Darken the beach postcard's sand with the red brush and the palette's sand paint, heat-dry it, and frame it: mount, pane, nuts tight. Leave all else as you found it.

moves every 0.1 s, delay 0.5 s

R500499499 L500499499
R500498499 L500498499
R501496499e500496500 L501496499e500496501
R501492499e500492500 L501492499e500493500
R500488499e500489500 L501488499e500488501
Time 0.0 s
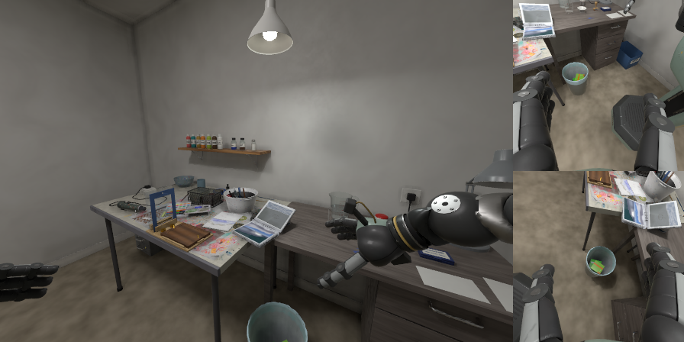C511 R545566345448564556549469581126t500425645i523574647m500574647r477574647e639553267 L411565303579548537544498410126t500576645i523426647m500426647r477426647e360566210 E475511

R500486499e500486501 L500485499e500486500
R500482499e500483502 L500482499e500483501
R501479499e500481502 L500480499e500481501
R501475499e500479503 L501476499e500479503
R500473499e499477504 L501473499e500477503
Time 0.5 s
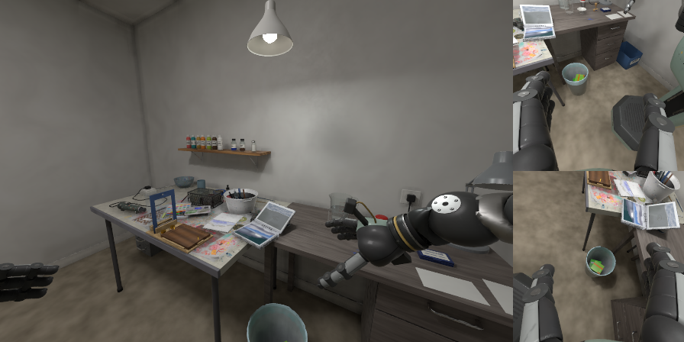C511 R545566345448564556549469581126t500425645i523574647m500574647r477574647e639552267 L411564303579548537543498410126t500576645i523426647m500426647r477426647e360565210 E475511

R500479499e500480502 L500479499e500480501
R500480499e500481502 L500480499e500481501
R500480499e500481501 L500480499e500480501
R500481499e500481501 L501480499e500481501
R501483499e500482500 L501482499e500482500
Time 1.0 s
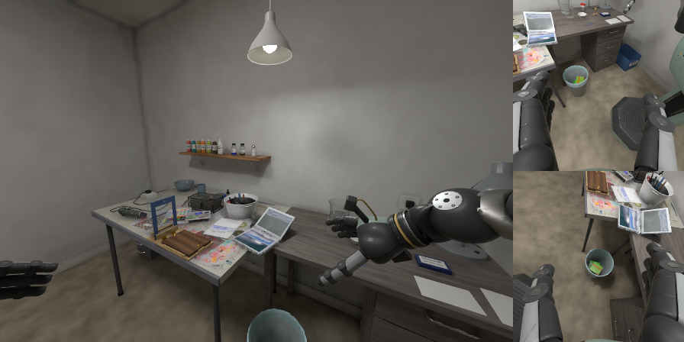C511 R545564345448564556549469581126t500425645i523574647m500574647r477574647e639552268 L411563303579548537544498410126t500576645i523426647m500426647r477426647e360565210 E475511

R501480499e500481501 L501480499e500481501
R500480499e500481501 L500480499e500480501
R500482499e500482501 L500482499e500482500
R501483499e500483501 L500482499e500483500
R501481499e500482501 L500481499e500482501
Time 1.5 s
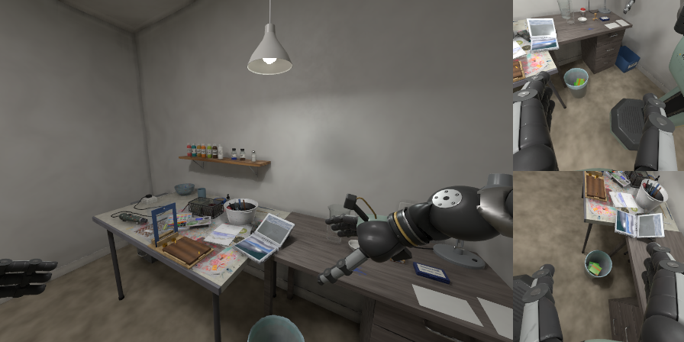C511 R545564345448564556549469581126t500425645i523574647m500574647r477574647e639552268 L411563303579548537544498410126t500576645i523426647m500426647r477426647e360565210 E475511

R500480499e500481501 L501480499e500481501
R500482499e500482501 L501482499e500483501
R500482499e501483502 L500482499e500483501
R500480499e500481501 L500480499e500481501
R501482499e500482501 L501482499e500483501
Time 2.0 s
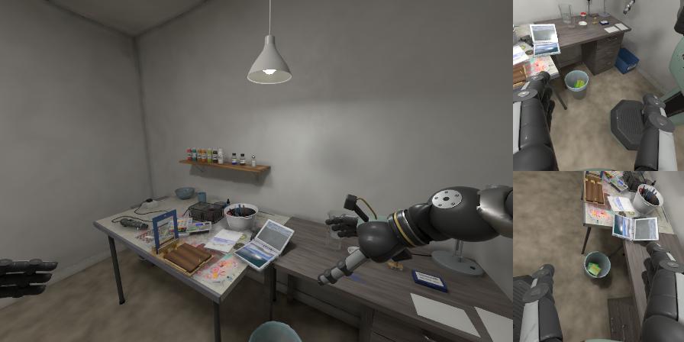C511 R546564345448564556549469581126t500425645i523574647m500574647r477574647e639552268 L411563303579548537544498410126t500576645i523426647m500426647r477426647e360565210 E475511

R501482498e500482500 L501482499e500482500
R500481498e500481501 L500481499e500481500
R500480499e500480501 L500479498e500480500
R500479499e500480502 L501480499e500481501
R501480499e500480501 L501480499e500481501
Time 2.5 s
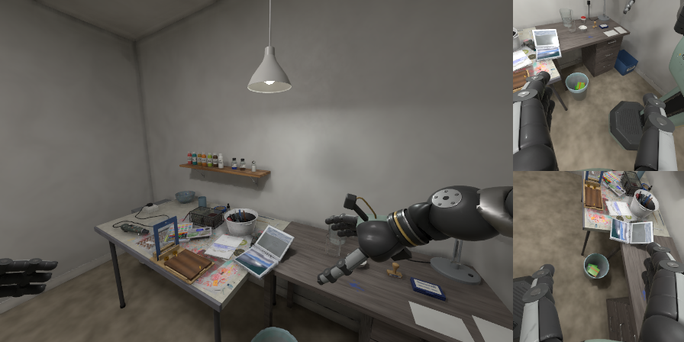C511 R545564345448564556549469581126t500425645i523574647m500574647r477574647e639552268 L411563303579548537544498410126t500576645i523426647m500426647r477426647e360565211 E475511

R501479499e500479501 L500479499e500479501
R501478499e500478501 L500478499e500478500
R500477499e500478501 L500478498e500478500
R500479499e500480501 L501479498e500480500
R500482498e500482501 L501481499e500482501
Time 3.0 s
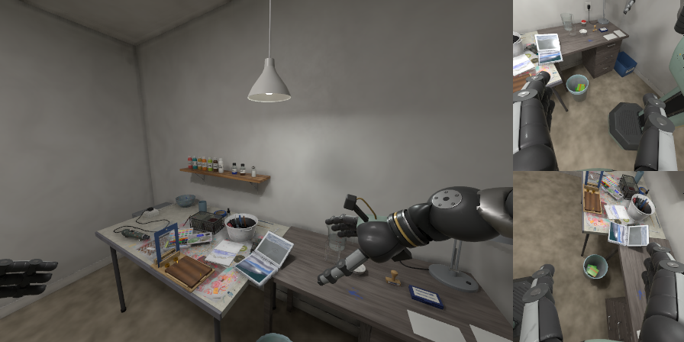C511 R545565345448564556549469581126t500425645i523574647m500574647r477574647e639552268 L411563303579548537544498410126t500576645i523426647m500426647r477426647e360565210 E475511

R501480499e500481502 L501480499e500481502
R501477499e500478501 L500477499e500479501
R500479499e500479501 L500479499e500479501
R500481498e500480501 L500480499e500480500
R500479499e500480501 L501479499e500479501
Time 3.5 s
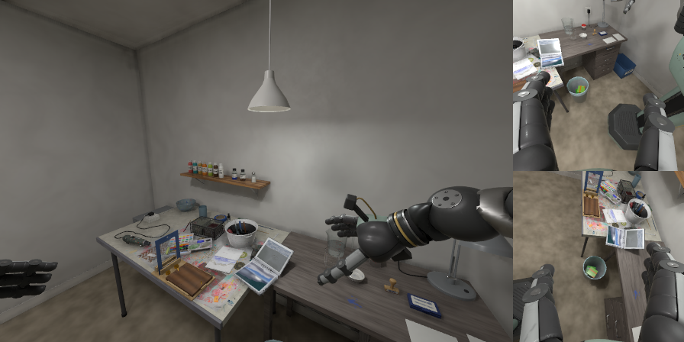C511 R545564345448564556549469581126t500425645i523574647m500574647r477574647e639553268 L411563303579548537544498410126t500576645i523426647m500426647r477426647e360566210 E475511

R501480499e500481501 L501481499e500482501
R501481499e500482501 L500482498e500482501
R500481499e500481501 L500481498e500481500
R501483498e500482500 L501482499e500482500
R501485498e501482498 L501485499e500482499
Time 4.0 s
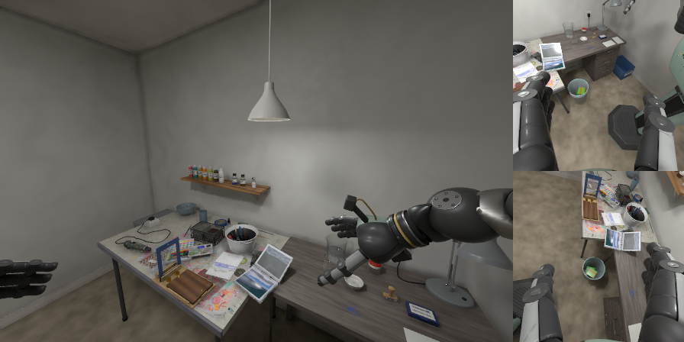C511 R545564345448564556549469581126t500425645i523574647m500574647r477574647e639552268 L411563303579548537543498410126t500576645i523426647m500426647r477426647e360565210 E475511

R501489499e500485498 L501489499e500486499
R500493499e500491500 L500493498e500493500
L500496498e500498501
hold
hold
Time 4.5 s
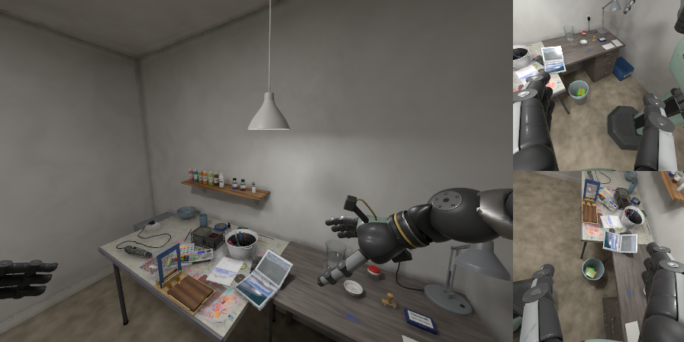C511 R545566345448564556549469581126t500425645i523574647m500574647r477574647e639553267 L411564303579548537543498410126t500576645i523426647m500426647r477426647e360565210 E475511

hold
hold
B501501500
B504502499
B508504499
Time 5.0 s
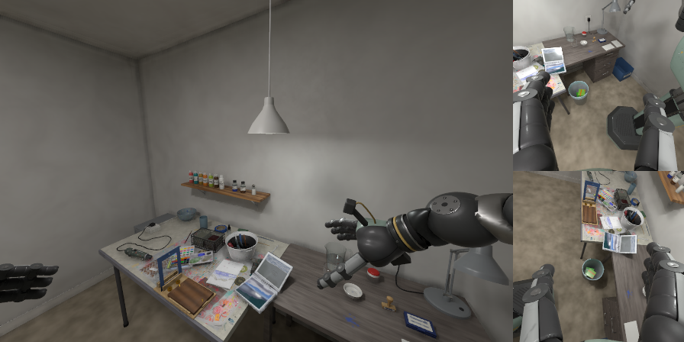C511 R545566345448564556549469581126t500425645i523574647m500574647r477574647e639552267 L411565303579548537544498410126t500576645i523426647m500426647r477426647e360566209 E475511

B511506499
B514508499
B517510498
B520511497
B523513497
B527514497
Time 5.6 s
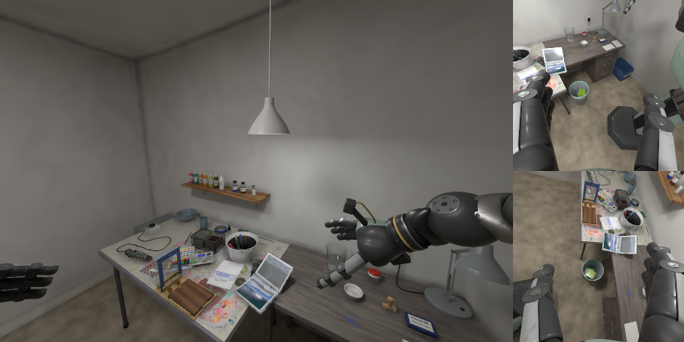C511 R545566345448564556549469581126t500425645i523574647m500574647r477574647e639553268 L411565303579548538544498410126t500576645i523426647m500426647r477426647e360566210 E475511

B530516496
B533518496
B535520496
B537520496
L500499498 B540522495
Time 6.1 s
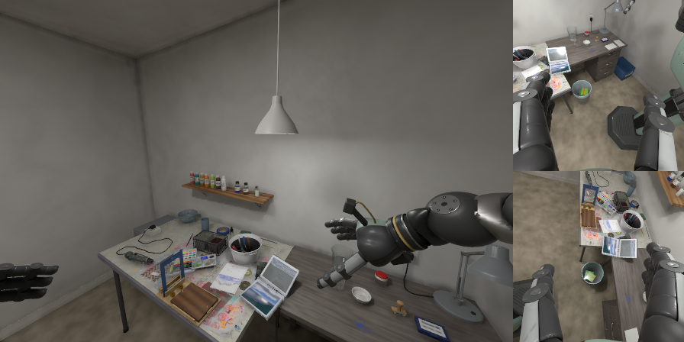C511 R545566345448564556549469581126t500425645i523574647m500574647r477574647e639553268 L411565303579548538544498410126t500576645i523426647m500426647r477426647e360566210 E475511

B544524494
B546525494
B548526495
B549527494
B551528493
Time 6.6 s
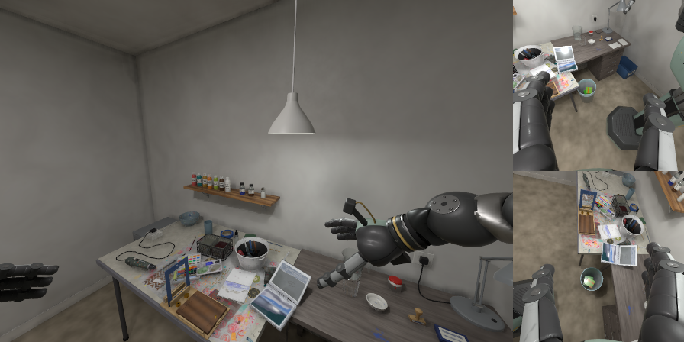C511 R545566345448564556549469581126t500425645i523574647m500574647r477574647e641552266 L411565303579548537544498410126t500576645i523426647m500426647r477426647e362566208 E475511

B554529493
B556530494
B558531493
B559532493
B562534493
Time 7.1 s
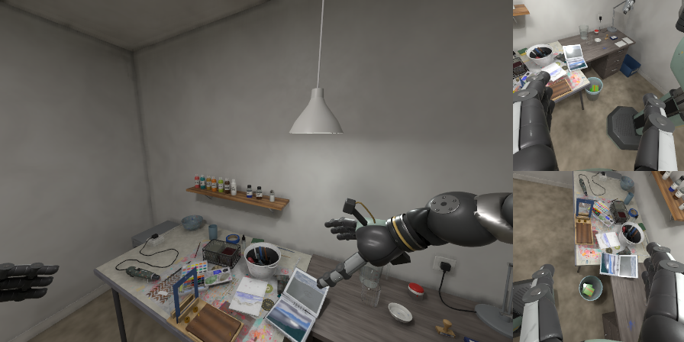C511 R545566345448564556549469581126t500425645i523574647m500574647r477574647e639552267 L411565303579548537544498410126t500576645i523426647m500426647r477426647e360566210 E475511

B563534493
B563534492
B564534492
B566536492
B565536492
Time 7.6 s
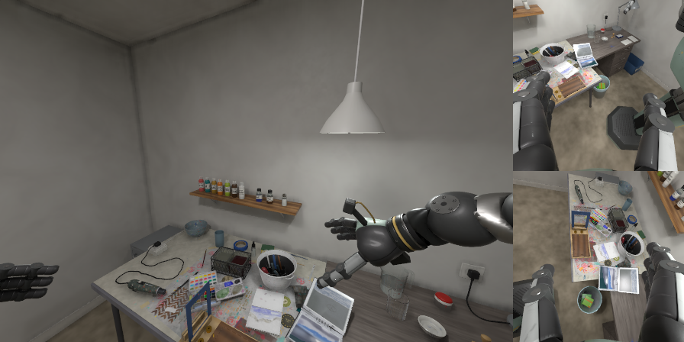C511 R545566345448564556549469581126t500425645i523574647m500574647r477574647e639552268 L411565303579548537544498410126t500576645i523426647m500426647r477426647e360566210 E475511

B565536492
B568536492
B568536492
B568536492
B567536492
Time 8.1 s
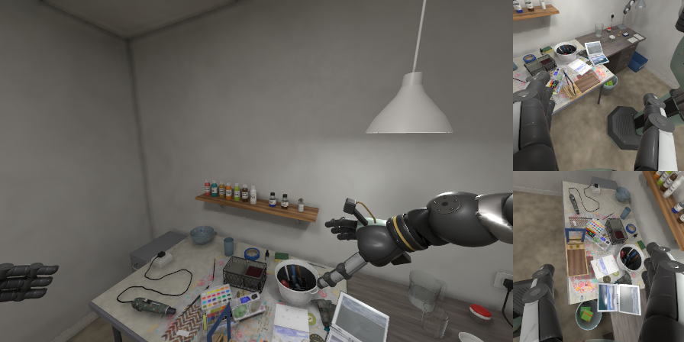C511 R545566345448564556549469581126t500425645i523574647m500574647r477574647e639552267 L411565303579548537544498410126t500576645i523426647m500426647r477426647e360566209 E475511

B566536492
B567537491
B566536492
B565535492
B564535492
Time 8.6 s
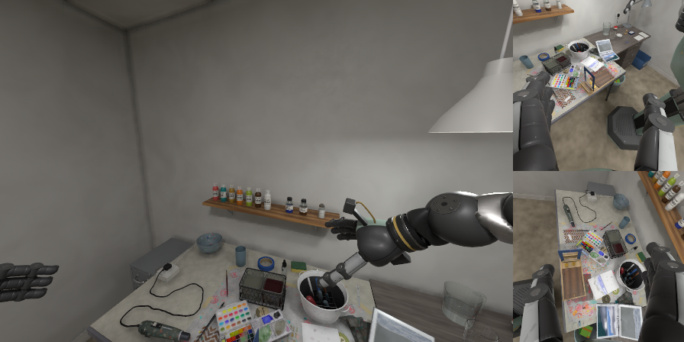C511 R545566345448564556549469581126t500425645i523574647m500574647r477574647e640552267 L411565303579548537544498410126t500576645i523426647m500426647r477426647e361566209 E475511

B562534492
B562534493
B560532493
B558531493
B557531493
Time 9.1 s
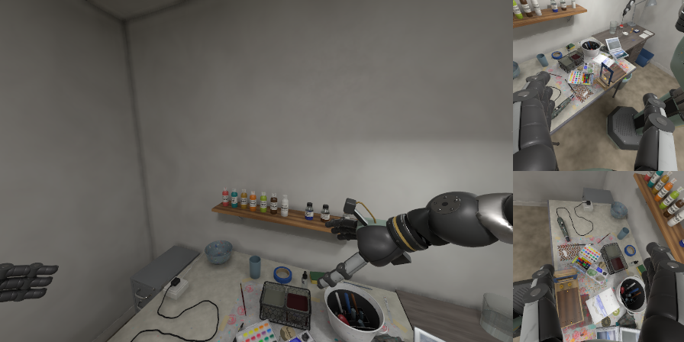C511 R545566345448564556549469581126t500425645i523574647m500574647r477574647e642552265 L411565303579548537544498410126t500576645i523426647m500426647r477426647e364566207 E475511

B555530493
B554529493
R502499498 B553529494
B549527494
B547526494
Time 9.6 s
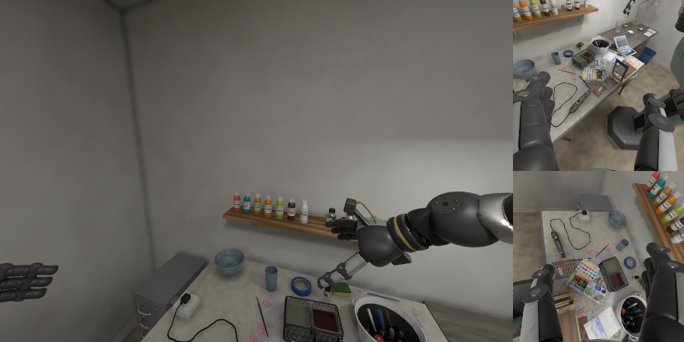C511 R545566345448564556549469581126t500425645i523574647m500574647r477574647e639552267 L411565303579548537544498410126t500576645i523426647m500426647r477426647e360566209 E475511

B545525494
B543523495
B541522495
B538520496
B535519496
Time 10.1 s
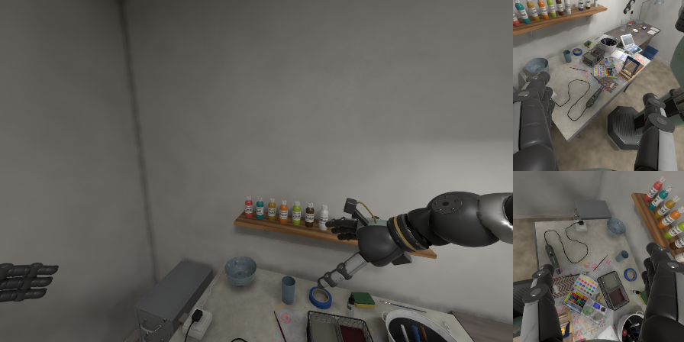C511 R546566345448564556549469581126t500425645i523574647m500574647r477574647e640552267 L411565303579548537543498410126t500576645i523426647m500426647r477426647e361566209 E475511

B532518496
B529516496
B526514497
B523513497
B520511498
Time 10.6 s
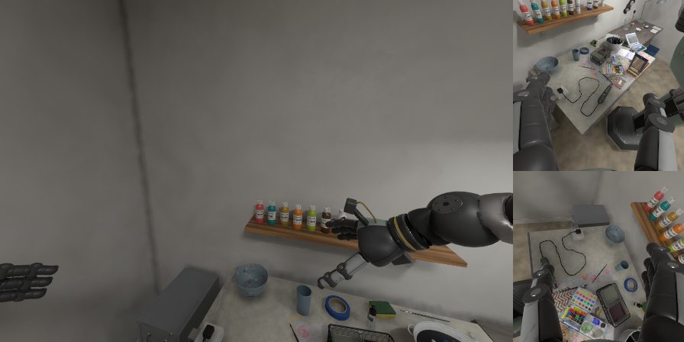C511 R546566345448564556549469581126t500425645i523574647m500574647r477574647e640552267 L411565303579548537543498410126t500576645i523426647m500426647r477426647e360566209 E475511

B517509498
B514507498
B510506498
B507504499
B504502500
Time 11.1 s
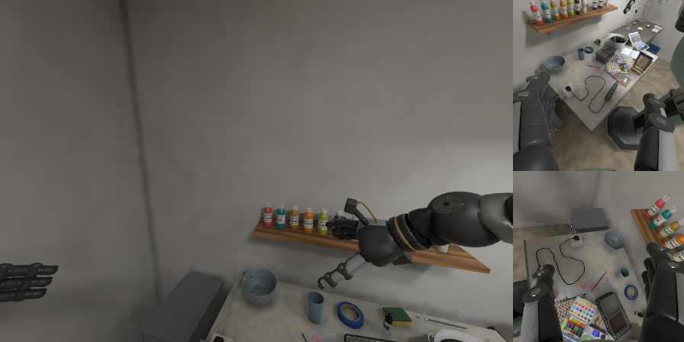C511 R546566345448564556549469581126t500425645i523574647m500574647r477574647e640552267 L411565303579548537543498410126t500576645i523426647m500426647r477426647e360566209 E475511

hold
hold
E499501
E490517
E473545
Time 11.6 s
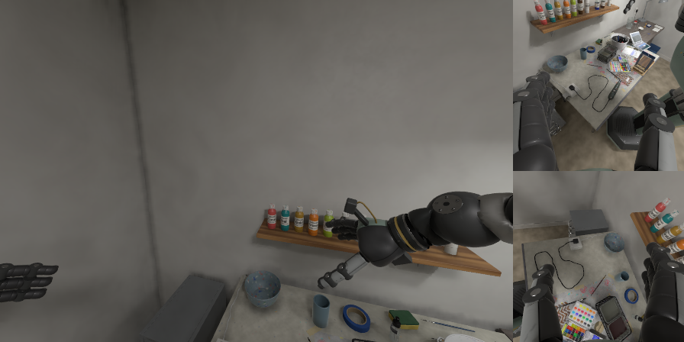C511 R546566345448564556549469581126t500425645i523574647m500574647r477574647e640552267 L411565303579548537543498410126t500576645i523426647m500426647r477426647e360566209 E475511

E454576
E441596
E441596
E454575
hold
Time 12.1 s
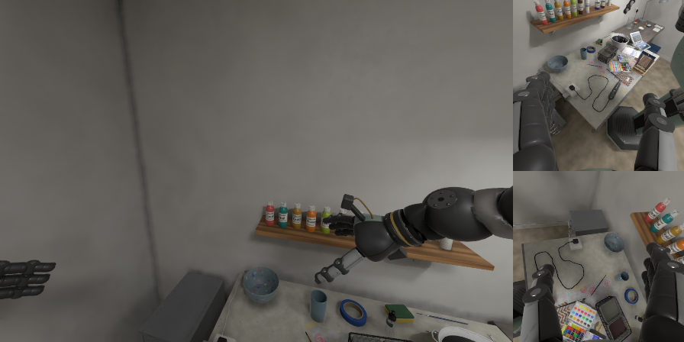C513 R543566346447564555547469582126t500425645i523574647m500574647r477574647e638552270 L409564301578548539545498411126t500576645i523426647m500426647r477426647e360565206 E474513

hold
hold
hold
hold
hold
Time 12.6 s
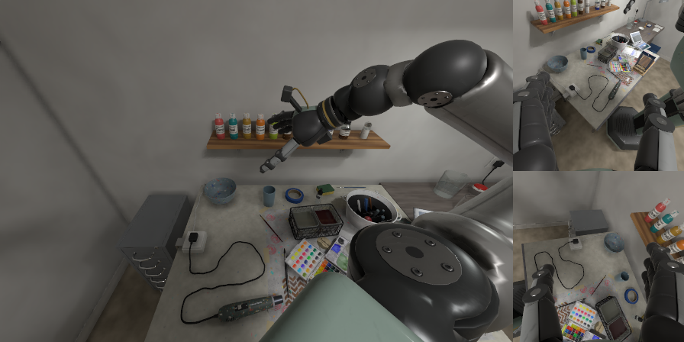C540 R508556354433564538522469592126t500425645i523574647m500574647r477574647e621542308 L393554274564548560569498427126t500576645i523426647m500426647r477426647e372555169 E458540

hold
Ri500502499r500502499
Ri500509496r500509496
Ri500514493r500514493
Ri500519489r500519489
Ri500515491r500515491
Ri500513491r500513491
Ri500509493r500509493
Ri500507494r500507494
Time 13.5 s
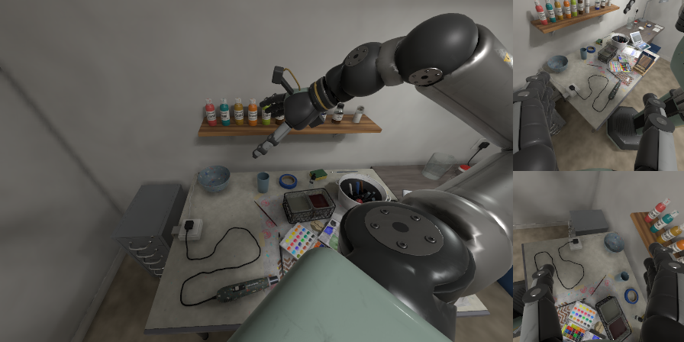C541 R507555355433564537521469593126t500425645i523581643m500574647r477581643e620541310 L392554273564548560570498428126t500576645i523426647m500426647r477426647e373554168 E457541

hold
R503504500497503501500t500503500i500502498m500497500r500502498
R506513503492508502500t500505500m500495500
R510522506486514504500t500507500m500493500
R513531508481520505500t500509500m500492500
